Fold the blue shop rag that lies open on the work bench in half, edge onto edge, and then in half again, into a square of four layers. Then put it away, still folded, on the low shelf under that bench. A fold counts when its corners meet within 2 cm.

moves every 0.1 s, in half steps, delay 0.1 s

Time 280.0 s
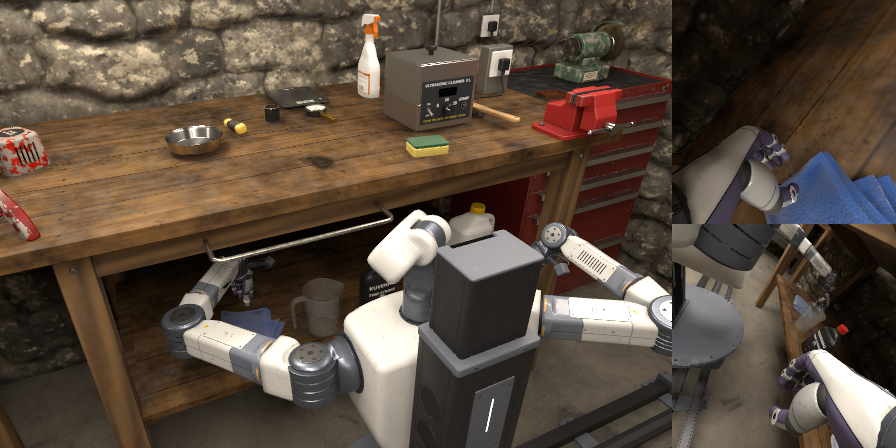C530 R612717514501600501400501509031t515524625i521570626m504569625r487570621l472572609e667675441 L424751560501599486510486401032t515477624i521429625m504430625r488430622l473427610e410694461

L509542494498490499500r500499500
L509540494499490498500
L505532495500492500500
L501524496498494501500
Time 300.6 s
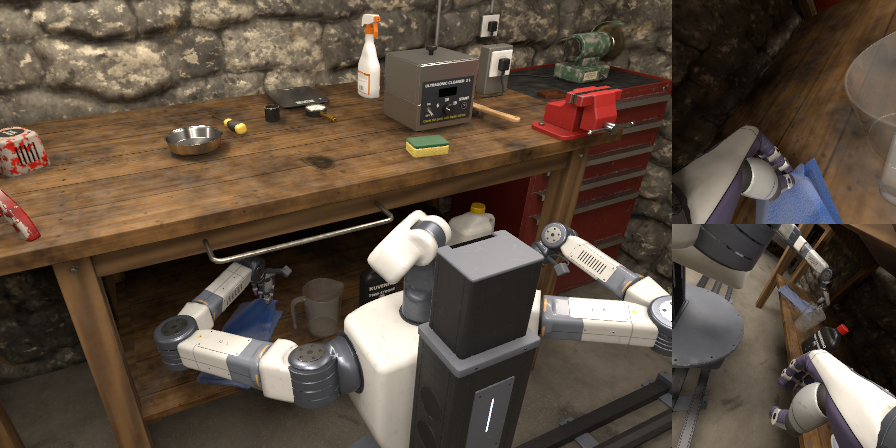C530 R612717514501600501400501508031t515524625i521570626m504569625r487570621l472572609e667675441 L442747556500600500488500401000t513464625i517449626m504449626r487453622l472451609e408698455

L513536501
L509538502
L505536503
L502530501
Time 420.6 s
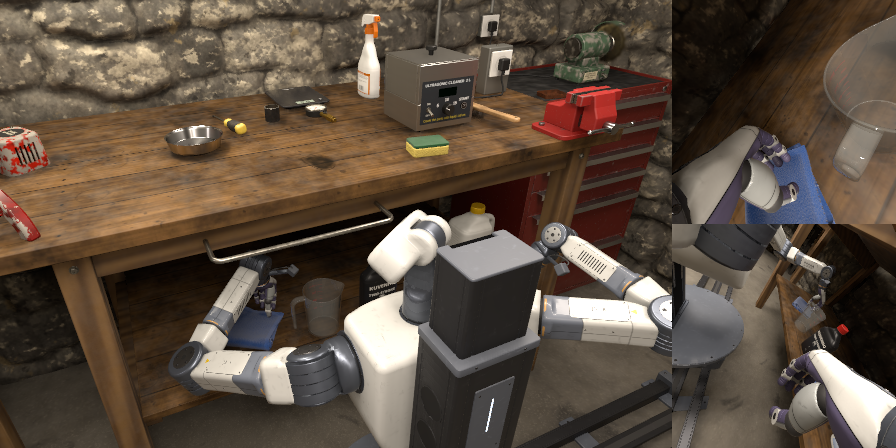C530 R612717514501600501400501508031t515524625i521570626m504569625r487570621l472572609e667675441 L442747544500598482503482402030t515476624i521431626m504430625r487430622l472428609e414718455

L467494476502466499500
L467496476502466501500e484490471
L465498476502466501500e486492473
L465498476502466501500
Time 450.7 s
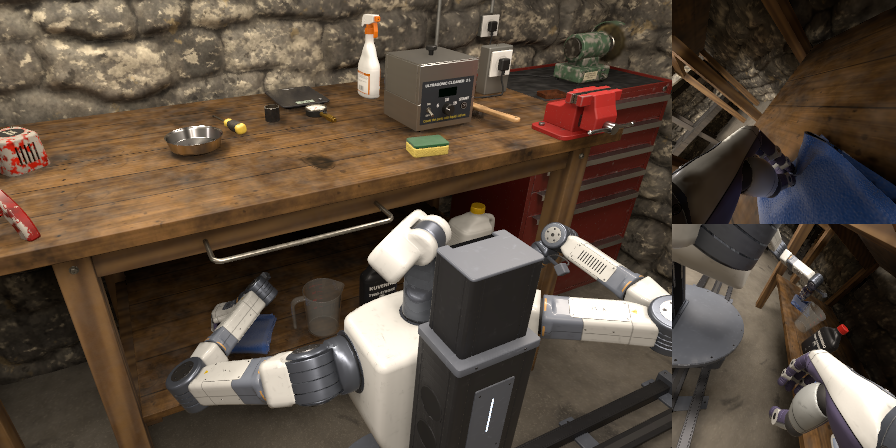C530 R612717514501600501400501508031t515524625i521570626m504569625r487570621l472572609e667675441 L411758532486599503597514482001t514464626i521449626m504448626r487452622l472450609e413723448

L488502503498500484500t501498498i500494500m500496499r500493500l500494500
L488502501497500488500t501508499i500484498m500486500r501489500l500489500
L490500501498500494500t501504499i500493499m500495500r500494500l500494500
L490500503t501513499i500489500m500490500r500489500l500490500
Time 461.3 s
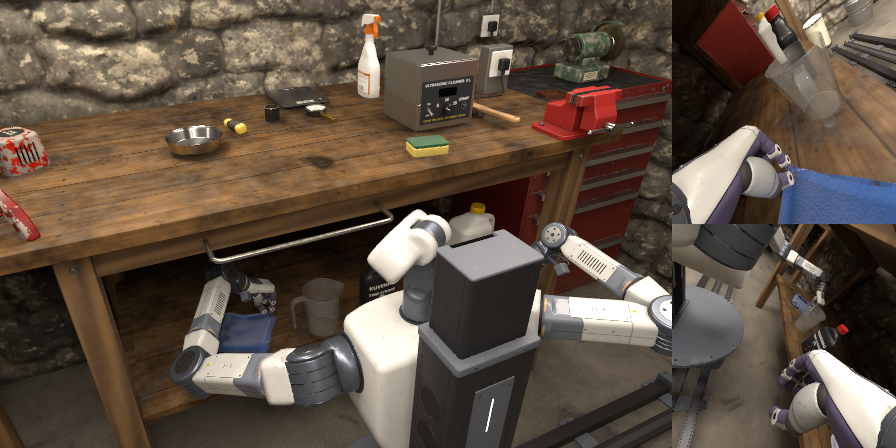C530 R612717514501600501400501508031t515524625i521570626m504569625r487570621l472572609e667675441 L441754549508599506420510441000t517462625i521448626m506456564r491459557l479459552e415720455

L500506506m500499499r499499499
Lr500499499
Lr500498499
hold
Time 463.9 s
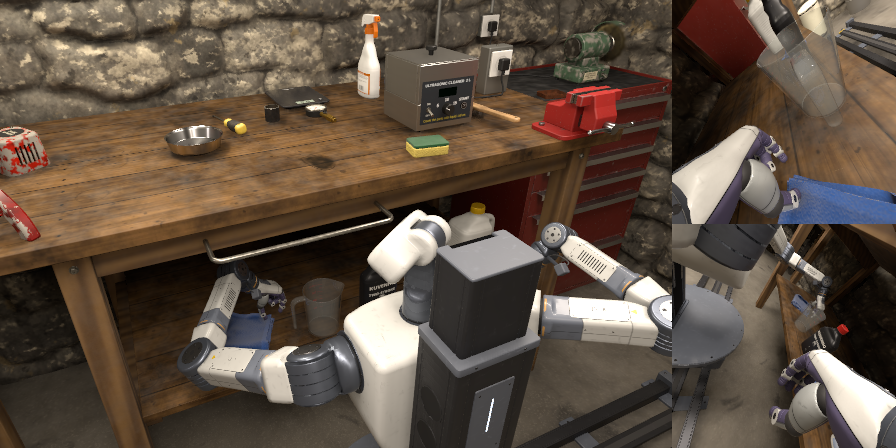C530 R612717514501600501400501508031t515524625i521570626m504569625r487570621l472572609e667675441 L444758553501600501420502440025t515483624i515428625m506457574r490460566l479461559e417719460

L500478500t500501500
L498456517497500503500
L498438538494500508500t500499500
L500450537t500498500
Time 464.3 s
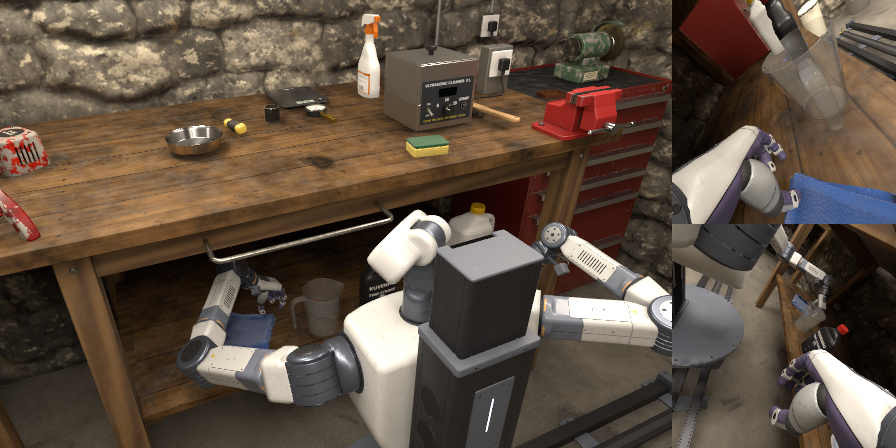C530 R612717514501600501400501508031t515524625i521570626m504569625r487570621l472572609e667675441 L444754554501600500420501440028t515484625i515425625m506457574r490460566l479461559e417717462

L500478516
L499498502498500501500
hold
hold
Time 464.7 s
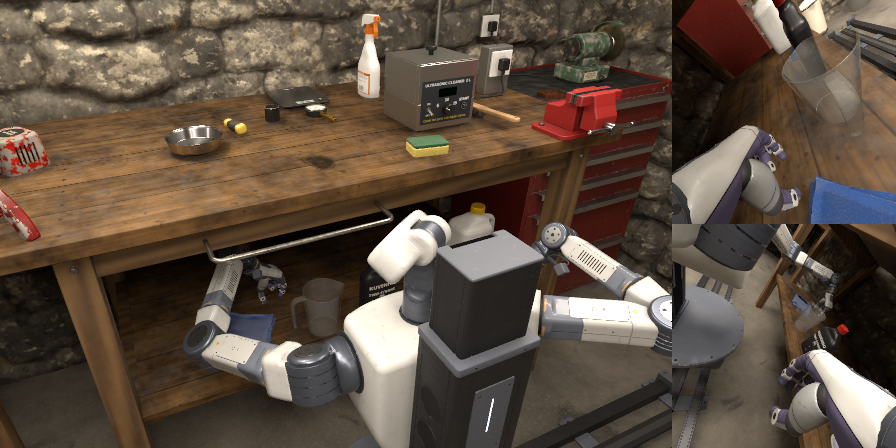C530 R612717514501600501400501508031t515524625i521570626m504569625r487570621l472572609e667675441 L444747558498600498420497441026t515482625i515425625m506457574r490460566l479461559e419712468

L475500500501498502500t500502500i500498500
L446498500
L418496501500496500500
L405496502500494500500
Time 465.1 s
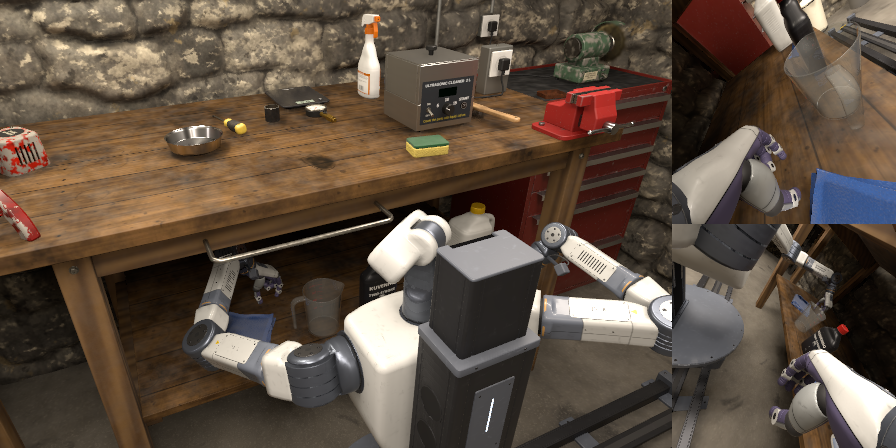C530 R612717514501600501400501508031t515524625i521570626m504569625r487570621l472572609e667675441 L439747559497600498420496440028t515483624i515423625m506457574r490460566l479461559e419712468

L400500504501494502500
L397502503499494502500
L410504503499496502500
L422506502501496502500
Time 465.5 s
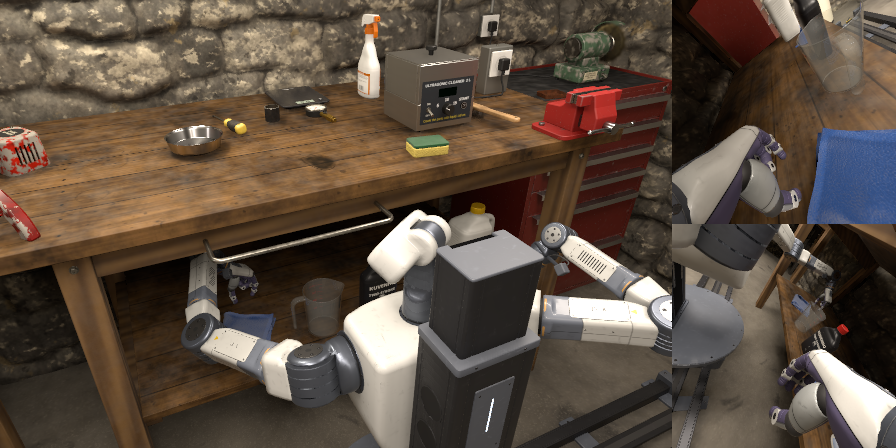C530 R612717514501600501400501509031t515524625i521570626m504569625r487570621l472572609e667675441 L418747559497600497423496437029t515483624i515423625m506457574r490460566l479461559e419707470

L442506501
L459504501501498502500
L480502501
hold
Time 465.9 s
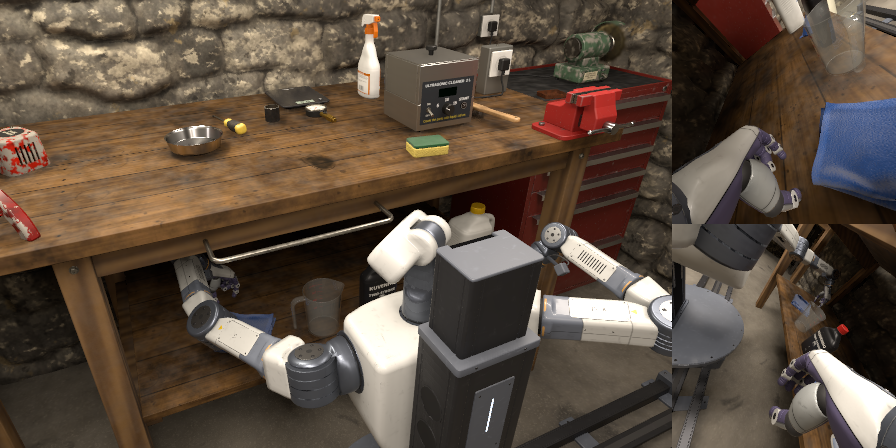C530 R612717514501600501400501509031t515524625i521570626m504569625r487570621l472572609e667675441 L405748559497600497424496435029t515483624i515423625m506457574r490460566l479461559e422702476

hold
hold
L503478487t500512500i500488500
L508454467t500524500i500477500e457502447
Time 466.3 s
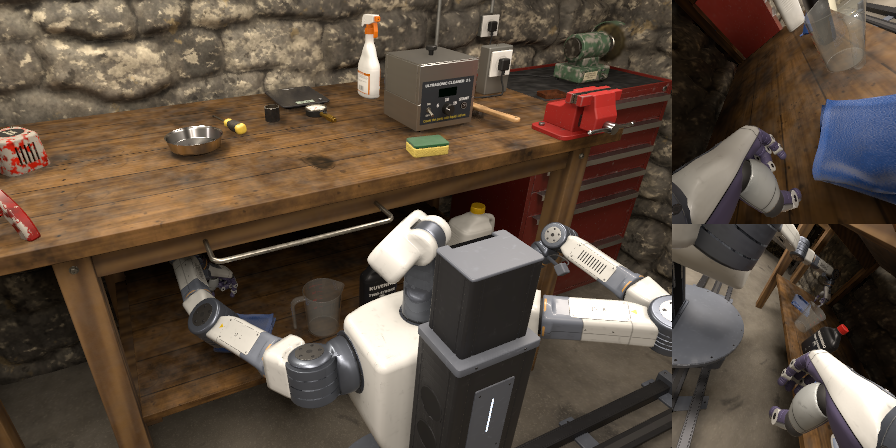C530 R612717514501600501400501509031t515524625i521570626m504569625r487570621l472572609e667675441 L404748559496600497424495435029t515484625i515422625m506457574r490460566l479461559e422702476

L516444442500496500500t501523499i500478499
L525450423499492498500t500518498i500486499
L532458409499490498500i500492498
L535468400501488498500
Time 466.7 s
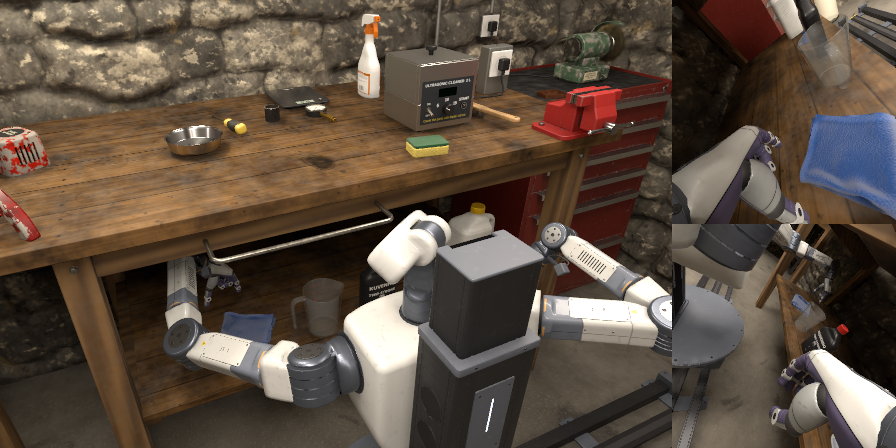C530 R612717514501600501400501508031t515524625i521570626m504569625r487570621l472572609e667675441 L408737546496600497426495432068t515510624i515397625m506457574r490460566l479461559e412704461

L538478393501486496500
L537484391501484496500e468498374
L539486390501484496500e476486372
L538488393501486498500e484474372
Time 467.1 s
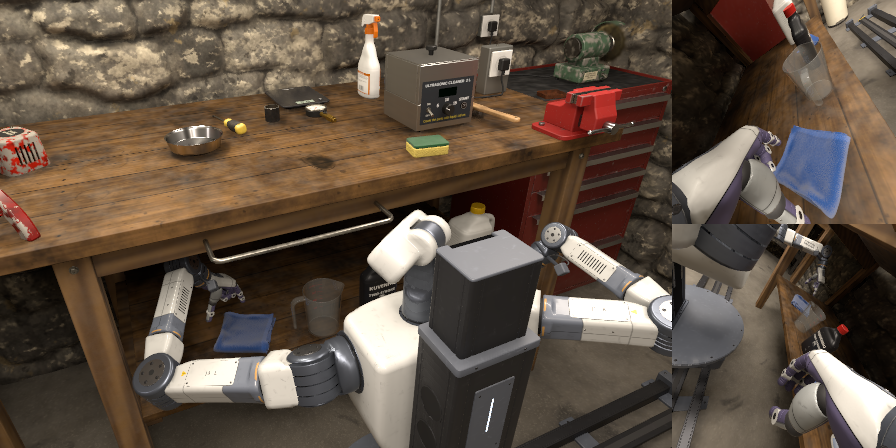C530 R612717514501600501400501509031t515524625i521570626m504569625r487570621l472572609e667675441 L416733524497600498434496425072t515513623i515394624m506457574r490460566l479461559e403706435

L537494391501486498500
L537496391499486496500
L537498391499486496500
L536498393501488498500
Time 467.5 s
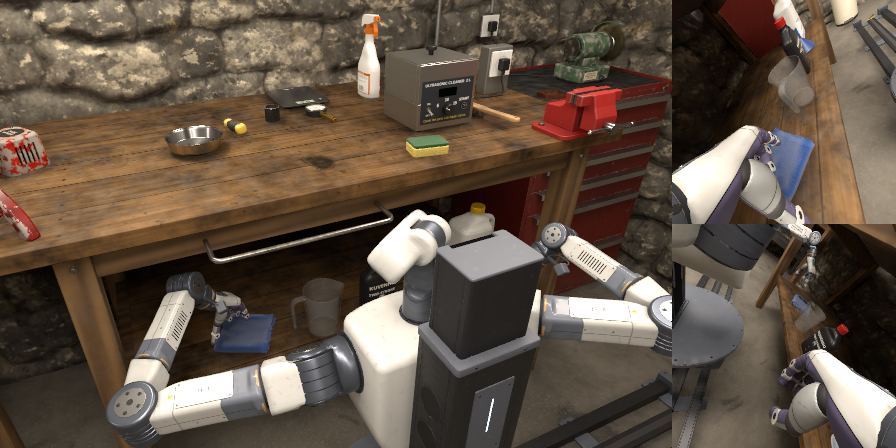C530 R612717514501600501400501509031t515524625i521570626m504569625r487570621l472572609e667675441 L424731502498600498442498419072t515513623i515394624m506457574r490460566l479461559e401699408

L532498402501488498500
L528498418501490498500
L520500437499492498500
L514500453499494498500
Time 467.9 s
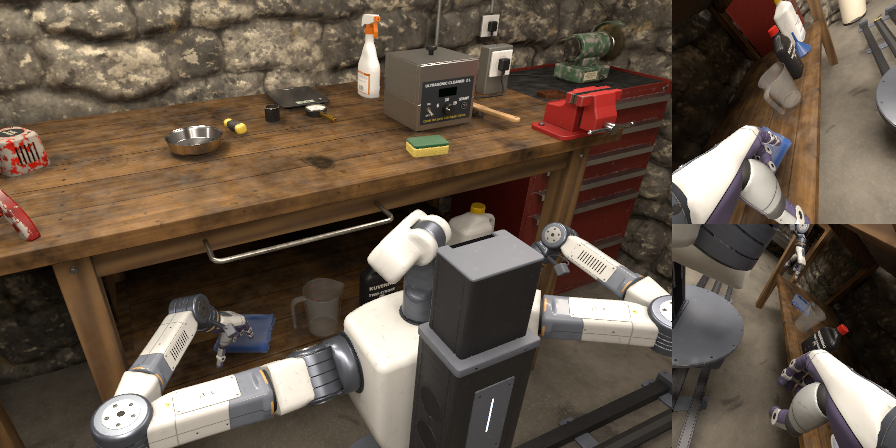C530 R612717514501600501400501509031t515524625i521570626m504569625r487570621l472572609e667675441 L431731483499600500448499415072t515513623i515394624m506457574r490460566l479461559e408681384

L507500473
hold
hold
L500500500
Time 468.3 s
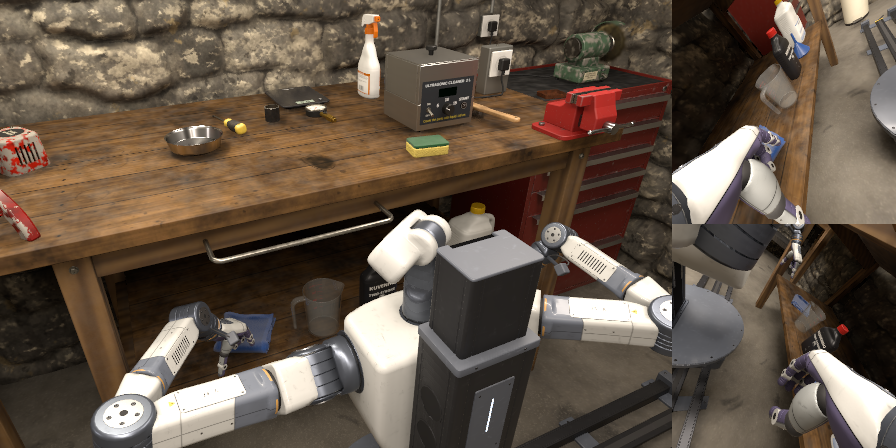C530 R612717514501600501400501509031t515524625i521570626m504569625r487570621l472572609e667675441 L432731478500600499450499414072t515513623i515394624m506457574r490460566l479461559e412673378

hold
hold
hold
hold
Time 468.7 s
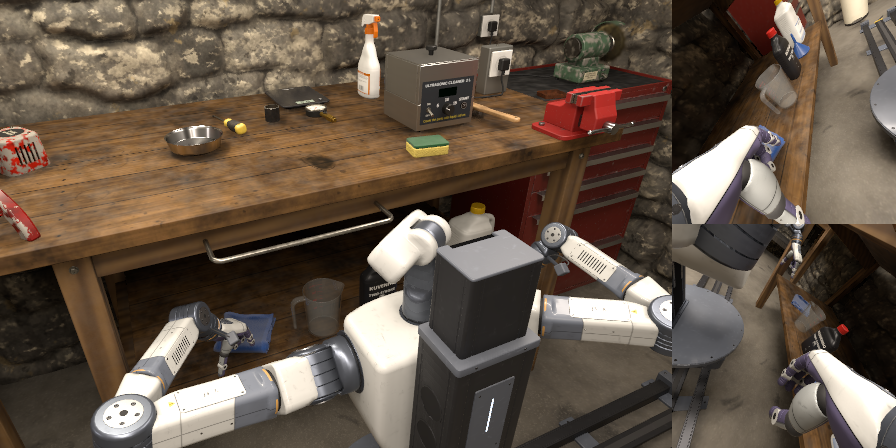C530 R612717514501600501400501509031t515524625i521570626m504569625r487570621l472572609e667675441 L432731478500600499450499414072t515513623i515394624m506457574r490460566l479461559e412673378

hold
hold
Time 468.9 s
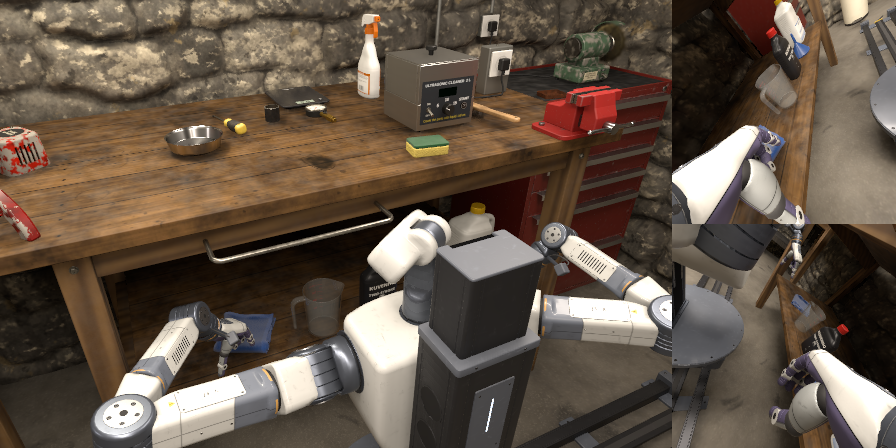C530 R612717514501600501400501509031t515524625i521570626m504569625r487570621l472572609e667675441 L432731478500600499450499414072t515513623i515394624m506457574r490460566l479461559e412673378

hold
hold
hold
hold
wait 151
done
